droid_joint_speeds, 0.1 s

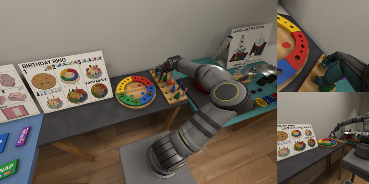R joints 85 45 74 102 -50 33 5, 516 -186 75, 0 0 -100, 100 0 0, 37, tips 13 14 105, 18 64 105, 3 64 105. Torso joints 450. Base. Camera 12 133 616, 60 -20 -78, -32 -95 0

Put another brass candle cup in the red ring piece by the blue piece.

[-0.07, 0.11, -0.17, 0.05, -0.18, -0.16, 0.08, 0.54, 0.000, 0.000, 0.000, 0.000, 0.000, 0.000, 0.000, 0.000, 0.000, -0.006, 0.000, 0.000, 0.00]
